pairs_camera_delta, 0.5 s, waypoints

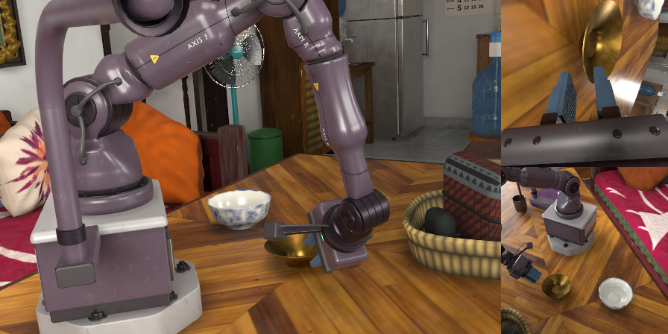R 110 130 944, -21 40 89, -24 -91 35, 24. Camera 417, -7 -97 -24

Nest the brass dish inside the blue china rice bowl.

position x=-11 y=+15 z=+37 rotation rx=+2.7 ry=-0.4 rz=+0.7
